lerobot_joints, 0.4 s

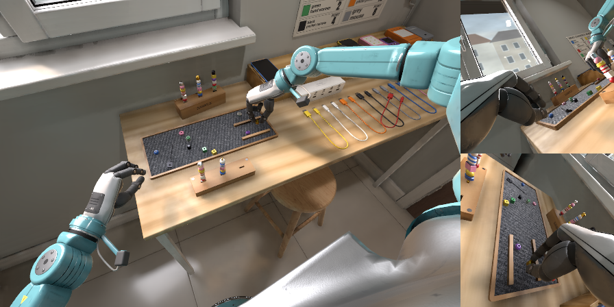R joints 87 63 -98 82 113 -39 -45, 559 -352 38, 0 0 -100, 67 74 0, 1, tips 15 34 124, 16 57 126, 7 44 67. L joints 22 29 -43 102 -41 1 81, 519 21 55, 50 -64 -59, -54 30 -79, 2, tips 15 -38 124, 21 -55 125, 4 -56 125. Torso joints 228. Base. Camera 166 -36 523, 52 -29 -80, -49 -87 0
{"right_j1.pos": 87.4, "right_j2.pos": 63.4, "right_j3.pos": -97.6, "right_j4.pos": 81.7, "right_j5.pos": 113.4, "right_j6.pos": -38.9, "right_j7.pos": -45.2, "right_grip.pos": 1, "right_thumb_x.pos": 14.9, "right_thumb_y.pos": 34.2, "right_thumb_z.pos": 124.4, "right_index_x.pos": 16.3, "right_index_y.pos": 56.9, "right_index_z.pos": 126.2, "right_middle_x.pos": 6.7, "right_middle_y.pos": 43.5, "right_middle_z.pos": 67.5, "left_j1.pos": 22.4, "left_j2.pos": 28.6, "left_j3.pos": -42.8, "left_j4.pos": 101.6, "left_j5.pos": -41.1, "left_j6.pos": 1.0, "left_j7.pos": 80.8, "left_grip.pos": 3, "left_thumb_x.pos": 14.8, "left_thumb_y.pos": -38.1, "left_thumb_z.pos": 124.2, "left_index_x.pos": 21.0, "left_index_y.pos": -55.3, "left_index_z.pos": 125.3, "left_middle_x.pos": 4.2, "left_middle_y.pos": -55.6, "left_middle_z.pos": 125.4, "t1.pos": 228.3, "forward.pos": 0.0, "left.pos": 0.0, "turn_left.pos": 0.0}

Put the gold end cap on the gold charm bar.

{"right_j1.pos": 94.2, "right_j2.pos": 66.0, "right_j3.pos": -101.4, "right_j4.pos": 89.9, "right_j5.pos": 108.5, "right_j6.pos": -39.4, "right_j7.pos": -35.3, "right_grip.pos": 0, "right_thumb_x.pos": 15.7, "right_thumb_y.pos": 38.2, "right_thumb_z.pos": 123.3, "right_index_x.pos": 16.9, "right_index_y.pos": 52.3, "right_index_z.pos": 124.8, "right_middle_x.pos": 6.6, "right_middle_y.pos": 43.6, "right_middle_z.pos": 67.3, "left_j1.pos": 22.7, "left_j2.pos": 29.0, "left_j3.pos": -43.2, "left_j4.pos": 102.1, "left_j5.pos": -41.0, "left_j6.pos": 0.5, "left_j7.pos": 81.0, "left_grip.pos": 2, "left_thumb_x.pos": 14.6, "left_thumb_y.pos": -38.5, "left_thumb_z.pos": 124.3, "left_index_x.pos": 21.0, "left_index_y.pos": -55.5, "left_index_z.pos": 125.4, "left_middle_x.pos": 4.3, "left_middle_y.pos": -55.9, "left_middle_z.pos": 124.9, "t1.pos": 226.3, "forward.pos": 0.1, "left.pos": -0.2, "turn_left.pos": 0.0}
